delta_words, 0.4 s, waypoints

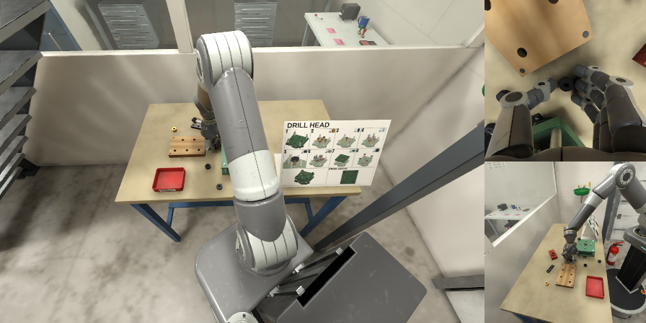R -140 771 641, 1 100 2, 48 -2 88, 32, tips 0 -27 176, 30 22 177, 0 29 179, -30 23 177. Base. Head -36 55. Camera 795, 0 82 57, 100 0 0

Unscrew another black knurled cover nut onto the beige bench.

R up 18 open 3t500496500i500504501m500498500r500503501 B500500500
